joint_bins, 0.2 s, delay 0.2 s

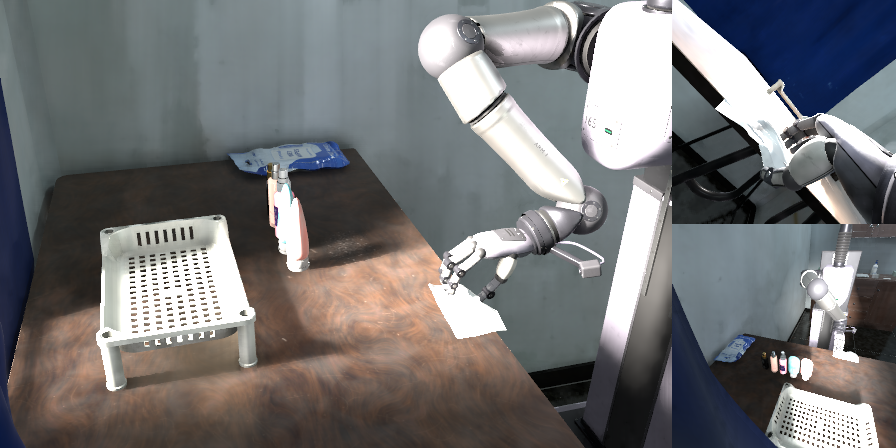R joints 98 -14 45 125 -147 -108 154, 352 80 782, 50 0 -87, 87 0 50, 40, tips 12 13 104, 18 66 105, 3 66 105, -10 66 102. Torso joints 700. Camera 738 835 1325, -22 -86 -46, -97 25 0

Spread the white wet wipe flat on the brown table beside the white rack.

129 129 128 126 127 131 127 127 128 128 128 128 128 128 128 128 128 128 128 128 128
